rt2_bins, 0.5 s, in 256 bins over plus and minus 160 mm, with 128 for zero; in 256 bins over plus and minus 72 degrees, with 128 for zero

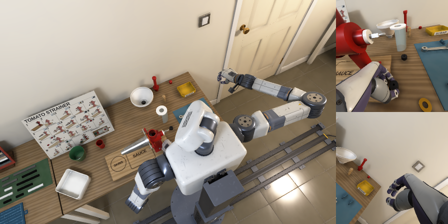R 476 -397 1124, 37 8 -93, 91 19 38, 8, tips 15 35 125, 23 59 125, 6 59 125, -10 40 66, -22 39 60. L 347 24 822, 16 -39 -91, -93 -36 0, 12, tips 15 -26 124, 16 -61 125, 6 -44 70, -10 -40 62, -21 -40 56. Base. Camera -215 212 2270, 48 -16 -86, -43 -90 -7

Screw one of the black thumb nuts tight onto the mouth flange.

0 128 128 128 128 128 128 232 128 128 128 128 128 128 128 128 128 128 128 128 128 128 128 122 129 137 127 129 129 255 128 128 128 128 129 128 128 128 125 128 127 126 128 128 125 128 128 128
